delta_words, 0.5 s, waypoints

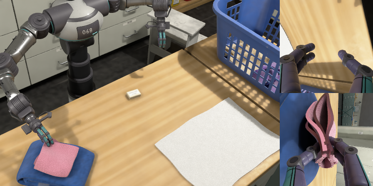R -254 978 717, 66 37 -66, 26 -93 -27, 5, tips 0 -11 96, 8 5 98, -8 6 99. L 142 936 1232, 7 87 -48, -12 49 87, 32, tips 0 22 96, 8 -21 97, -8 -21 97. Camera 1076, 4 71 70, 100 -5 0

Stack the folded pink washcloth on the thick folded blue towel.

R left 10 down 8 away 11 ccw 1 close 5t500520489i500482490m500481489 L right 0 open 1t500500500i500501500m500501500
